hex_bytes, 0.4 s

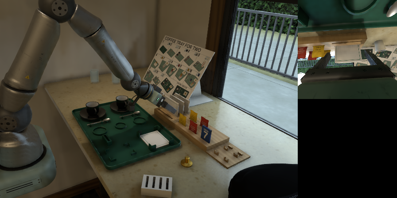R 87 494 981, 65 64 41, -54 0 84, 110. Base. Camera 566, 1 43 90, 100 -3 0

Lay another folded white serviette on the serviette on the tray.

80980895C7E77F67F1000800800800
